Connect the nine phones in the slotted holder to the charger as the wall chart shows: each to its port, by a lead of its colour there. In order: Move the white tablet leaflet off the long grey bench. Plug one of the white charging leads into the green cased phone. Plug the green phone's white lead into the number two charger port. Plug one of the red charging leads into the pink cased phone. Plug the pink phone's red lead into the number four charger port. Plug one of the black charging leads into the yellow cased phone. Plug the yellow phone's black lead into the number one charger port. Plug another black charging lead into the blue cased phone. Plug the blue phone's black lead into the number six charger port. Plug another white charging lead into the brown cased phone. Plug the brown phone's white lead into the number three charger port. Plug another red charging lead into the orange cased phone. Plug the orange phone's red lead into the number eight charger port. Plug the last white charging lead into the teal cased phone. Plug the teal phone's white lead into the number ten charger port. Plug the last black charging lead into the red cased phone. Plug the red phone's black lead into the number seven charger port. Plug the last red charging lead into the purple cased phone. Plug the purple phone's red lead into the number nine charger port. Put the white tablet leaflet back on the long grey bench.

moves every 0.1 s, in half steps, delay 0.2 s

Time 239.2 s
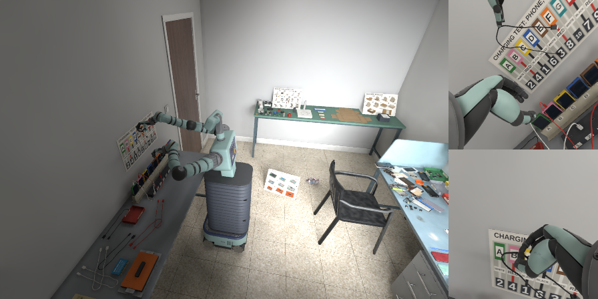C533 R332704634459570441409476534000t515532591i516543592m506537554e426717684 L368744605466594507592535480028t513481604i517441605m503440605e427721524

hold
hold
hold
hold
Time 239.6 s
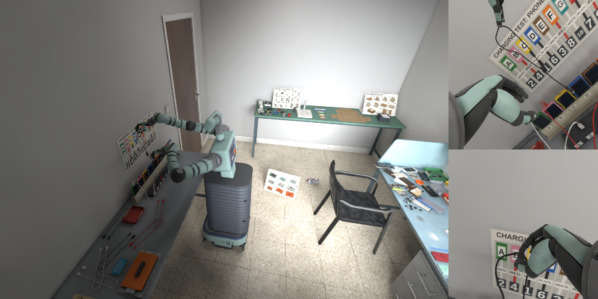C533 R331704632460570441409476534000t515532591i516543592m506537554e426717684 L367745603466594508592535480028t513481604i517441605m503440605e426721524

hold
hold
hold
L498506516491498498500
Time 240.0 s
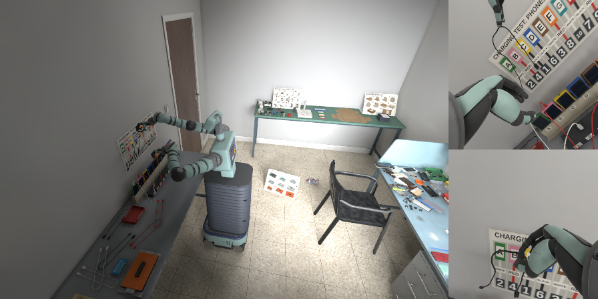C533 R331704632460570441409476534000t515532591i516543592m506537554e426717684 L367745603466594508592535480028t513481604i517441605m503440605e427721524

L489518533480496497500
L480530551468496495500
L473538563459494493500
L471536569452492493500
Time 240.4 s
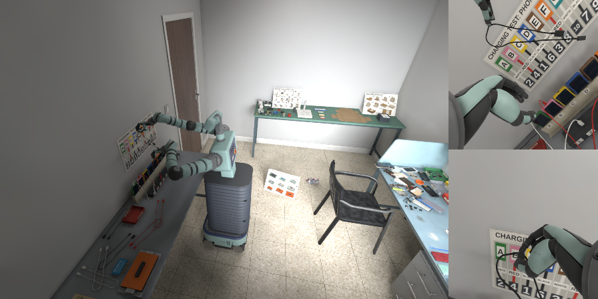C533 R331704632460570441409476534000t515532591i516543592m506537554e426717684 L365749608469595494593529478028t513481604i517441605m503440605e417723533

L473528573448492495500
L476518573448492495500
L478512569447492493500
L476512563447492493500
